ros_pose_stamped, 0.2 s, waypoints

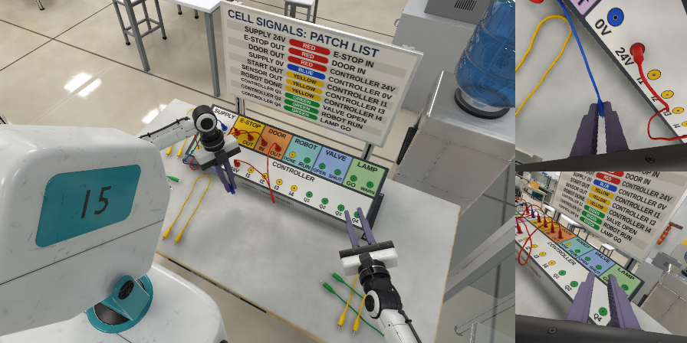R 571 -282 172, 85 50 -17, 52 -80 29, 23. L 547 104 83, -8 -30 -95, 84 -53 10, 11. Base. Camera 15 -272 981, 55 29 -79, 47 -88 0
right_pose: {position: {x: 0.5707, y: -0.2819, z: 0.1722}, orientation: {x: -0.702, y: -0.305, z: -0.639, w: 0.075}}
right_gripper: {position: 0.0232}
left_pose: {position: {x: 0.5472, y: 0.1044, z: 0.0834}, orientation: {x: 0.869, y: 0.469, z: -0.107, w: 0.115}}
left_gripper: {position: 0.0111}
base: {forward: 0.0000, left: 0.0000, turn_left: 0.000}

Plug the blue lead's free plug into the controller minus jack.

right_pose: {position: {x: 0.5709, y: -0.2823, z: 0.1722}, orientation: {x: -0.702, y: -0.305, z: -0.639, w: 0.074}}
left_pose: {position: {x: 0.5500, y: 0.1109, z: 0.1008}, orientation: {x: 0.891, y: 0.444, z: 0.001, w: 0.095}}
left_gripper: {position: 0.0004}
